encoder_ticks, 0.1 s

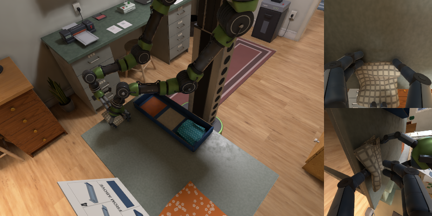R joints 11 26 68 21 -96 -97, 620 -144 43, 3 86 -50, 1 50 86, 18, tips 0 -17 146, 12 18 146, -12 17 147. L joints -31 25 74 -22 -64 -147, 613 -39 17, 0 0 -100, 100 -2 0, 66, tips 0 42 145, 12 -41 146, -12 -41 147. Torso joints 625. Base. Camera 828 678 950, -38 -52 -77, -75 65 -7
2169,2342,2818,2285,954,941,18,0,-17,146,12,18,146,-12,17,147,1693,2332,2888,1802,1314,373,66,0,42,145,12,-41,146,-12,-41,147,625,0,0,2048

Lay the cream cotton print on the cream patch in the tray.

2169,2342,2818,2285,954,941,9,0,-12,146,12,13,146,-12,12,147,1693,2332,2888,1802,1315,373,66,0,42,145,12,-41,146,-12,-41,147,625,0,0,2048
